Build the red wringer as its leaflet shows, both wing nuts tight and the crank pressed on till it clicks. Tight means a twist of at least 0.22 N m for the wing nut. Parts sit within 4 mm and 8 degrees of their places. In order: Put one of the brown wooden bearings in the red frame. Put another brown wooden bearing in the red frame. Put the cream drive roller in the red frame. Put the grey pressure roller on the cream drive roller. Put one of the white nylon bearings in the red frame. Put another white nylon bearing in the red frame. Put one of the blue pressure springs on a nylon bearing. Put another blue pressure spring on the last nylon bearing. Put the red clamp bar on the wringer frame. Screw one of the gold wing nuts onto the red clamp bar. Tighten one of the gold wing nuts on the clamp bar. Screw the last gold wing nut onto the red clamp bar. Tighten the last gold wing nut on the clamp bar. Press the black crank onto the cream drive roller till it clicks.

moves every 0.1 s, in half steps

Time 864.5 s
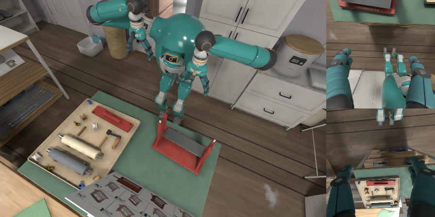C554 R472628435500600500589500455126t500425646i512574647m488574647e413599470 L541635382500600500410500544126t500575645i512426647m488426647e612598390

Rt500501500i500499500m500499500
R492502504500504500500t500509500i500491500m500491500e494496513 L504502501
R482504509501512498500t500512500i500488500m500488500e489486531 L512502503500498500500
R467506517501522498500t500511500i500489500m500489500e479478556 L522504507500496500500
R454510525501532498500t500508499i500490499m500490499e473480573 L529506510500494500500
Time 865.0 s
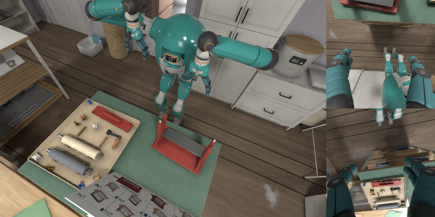C554 R467630437501600501583499445106t500438646i512561647m488561647e410596477 L545635383500600500409500542126t500575645i512426647m488426647e615598391

R447510529499536497500t500506500i500489500m500489500 L534506511500492500500
R447512529502536497500t500506500i500489500m500489500 L534508511500492500500
R447514529502536497500t500506500i500488500m500488500 L532510510500494500500
R447510529502536497500t500507500i500489500m500489500 L533508508500494500500
R447510529502536497500t500508500i500489500m500489500 L535508509501494498500
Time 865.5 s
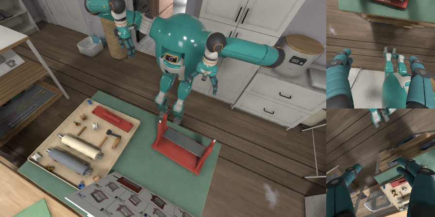C554 R452633445505600501559498419079t500447646i512544647m488544647e403597497 L554638385500600499407500536126t500575645i512426647m488426647e624599396

R447512529502536497500t500508500i500488500m500488500 L535508512501494498500
R445512528501536498500t500509500i500488500m500488500 L534508511500492500500
R446512526501536498500t500509500i500488500m500488500 L534508511500492500500
R448512528502536497500t500509500i500495500m500495500 L535508512500494500500
R448512528504534498500t500511500i500495500m500495500 L535508509500494500500
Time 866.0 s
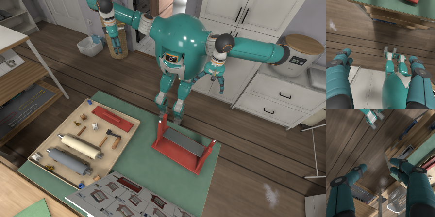C554 R437636453508600500528498404052t500461646i512530647m488530647e400600515 L564640389500600499405500530126t500575645i512426647m488426647e633600403

R448512528503534499500t500512500 L535508509500494500500
R448512528501536498500t500503499i500495499m500495499 L535508509500494500500
R449514529499536497500t500513497i500488497m500488497 L534508511501492498500
R451514530499536497500t500504499i500498499m500498499 L534508511501492498500
R455516528499536497500t500512498i500494499m500494499 L535508509500494500500
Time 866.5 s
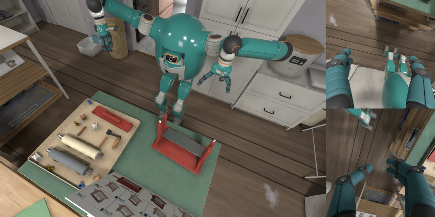C554 R423640461511599498494498400030t500474644i512521645m488521645e402602531 L573642391500600500403500523126t500575645i512426647m488426647e642601411

R458516527501536498500t500498501i500506501m500506501 L535508509500494500500
R459516528501536498500 L534508511500492500500
R459516528499536497500i500506501m500506501 L534508511500492500500
R461516526498536496500 L534508511500494500500
R463518526498536496500 L534508511500494500500
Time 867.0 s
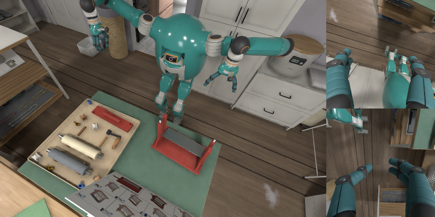C554 R412645468512599493460499408037t500472645i512527646m488527646e407601544 L583644394500600499401500517126t500575645i512426647m488426647e649602422

R466518525498536499500 L534508511501494498500
R468520527498536499500 L534508511501494498500
R468520527498536496500e520502535 L534508511500492500500
R467520528498536496500 L535508512500492500500e519510539
R468520527498536499500 L535508509500494500500
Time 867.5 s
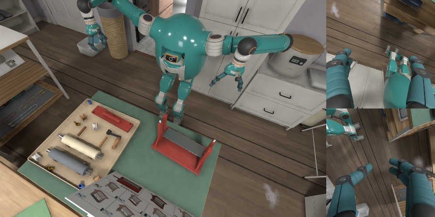C554 R403650475512599487431499427038t500472645i512527646m488527646e413601554 L592647398500600500401500511126t500575645i512426647m488426647e654603433

R468520527498536499500 L534508506500494500500
R468520527497536498500 L535508509500494500500
R468520527497536498500 L534508511500494500500
R469520525499534497500 L532508510500494500500
R471516522499530497500 L528508509500494500500
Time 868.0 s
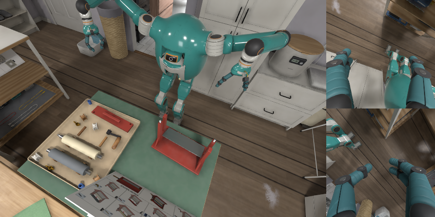C554 R394656482509598482411500454038t500472645i512527646m488527646e418600561 L601649400500600500400500505126t500575645i512426647m488426647e658605445

R476514518498526499500 L523506508501494498500
R483510515498520499500 L518504505501496498500
R490506508500510500500 L511502502500498500500
R496502502500504500500 L504500501
hold
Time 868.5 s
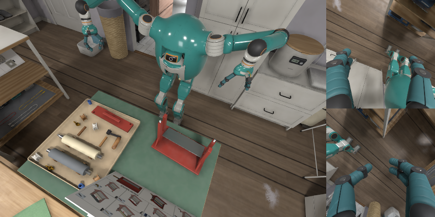C554 R390658485508598480406500465038t500472645i512527646m488527646e420599563 L605650401500600500400500502126t500575645i512426647m488426647e659605450

hold
B500500501
B500500510
B500500525
B500500541
B500500553
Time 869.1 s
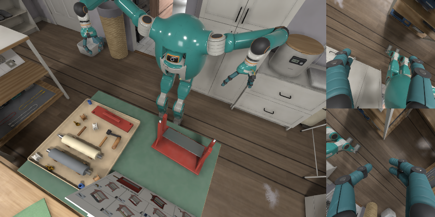C554 R392657475509598481409500459038t500472645i512527646m488527646e416599555 L611650406500600500400500495126t500575645i512426647m488426647e662605459

B500500562
B500500567
B500500568
B500500564
B500500556
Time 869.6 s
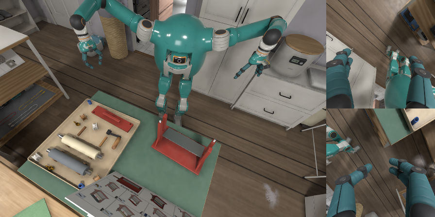C554 R403657439513598484422500437038t500472645i512527646m488527646e407599523 L633650427500600500404500471126t500575645i512426647m488426647e669605491

B500500544
B500500530
B500500514
B507499503
B520497498
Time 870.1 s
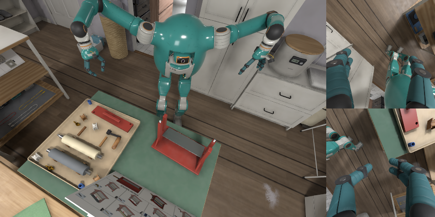C554 R410657426515598485428500430038t500472645i512527646m488527646e405599509 L639650437500600499408500461126t500575645i512426647m488426647e669605503

B535495499
B547493500
B553492500
B552493500
B546494500
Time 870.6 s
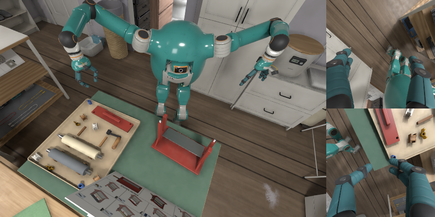C554 R405658401515598485428500430038t500472645i512527646m488527646e401599485 L634650411500600500408500462126t500575645i512426647m488426647e665605478

R501498506 B535495500
B520497500
hold
hold
B499500500
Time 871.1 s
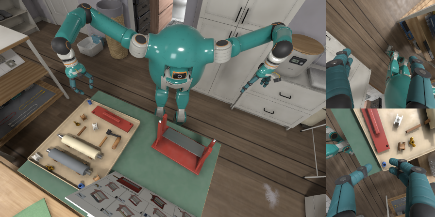C554 R403657392515598485428500430038t500472645i512527646m488527646e399599475 L633650402500600500408500462126t500575645i512426647m488426647e663605468

B502500500
B504499500
B506499500
B506499500
B506499500
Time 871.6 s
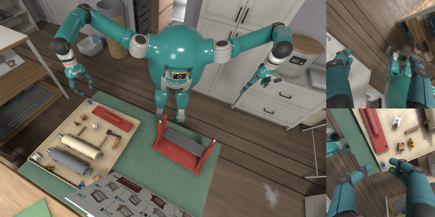C554 R402658390515598485428500430038t500472645i512527646m488527646e398599474 L632650400500600500408500462126t500575645i512426647m488426647e662605466

B507499500
B508499500
B508499500
B509499500
B509499500
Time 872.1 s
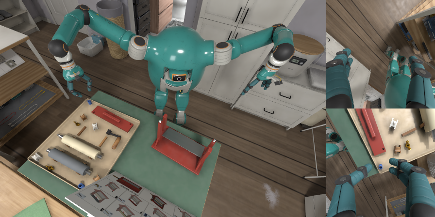C554 R402657386515598485428500430038t500472645i512527646m488527646e398599469 L631650395500600500408500462126t500575645i512426647m488426647e662605462

B509498500
B510498500
B510499500
B510499500
B511498500
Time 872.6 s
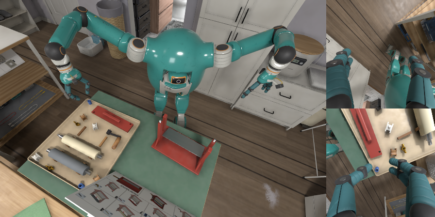C554 R401658380515598485428500430038t500472645i512527646m488527646e397599464 L630650390500600500408500462126t500575645i512426647m488426647e660605457

B511498500
B510499500
B510499500
B510499500
B510498500
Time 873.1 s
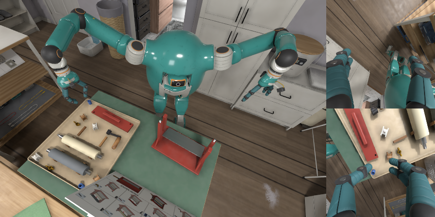C554 R400657375515598485428500430038t500472645i512527646m488527646e396599458 L629650384500600500408500462126t500575645i512426647m488426647e659605451

B510498500
B509499500
B508499500
B508499500
B508499500
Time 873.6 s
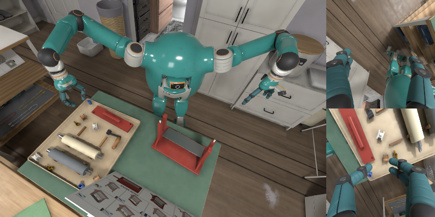C554 R399657370515598485428500430038t500472645i512527646m488527646e395599453 L628650380500600500408500462126t500575645i512426647m488426647e658605446

B507499500
B506499500
B505499500
B504499500
B503500500
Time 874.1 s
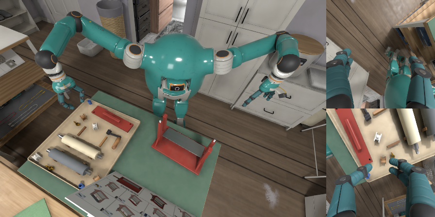C554 R398657367515598485428500430038t500472645i512527646m488527646e394599450 L628650376500600500408500462126t500575645i512426647m488426647e658605443

B503500500
hold
hold
hold
hold
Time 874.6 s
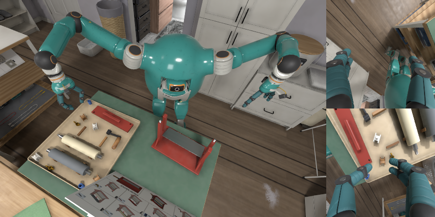C554 R398658366515598485428500430038t500472645i512527646m488527646e394599449 L627650376500600500408500462126t500575645i512426647m488426647e658605442

hold
hold
hold
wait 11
R500510500503500502500t500502500i500498500m500498500
R497520501507500507500t500503500
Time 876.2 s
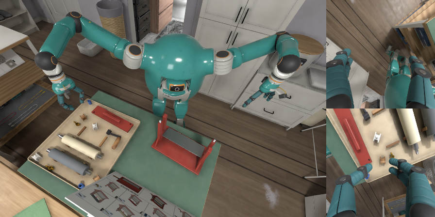C554 R398659366513598487428500430036t500473645i512526646m488526646e394599449 L628650376500600500408500462126t500575645i512426647m488426647e658605442

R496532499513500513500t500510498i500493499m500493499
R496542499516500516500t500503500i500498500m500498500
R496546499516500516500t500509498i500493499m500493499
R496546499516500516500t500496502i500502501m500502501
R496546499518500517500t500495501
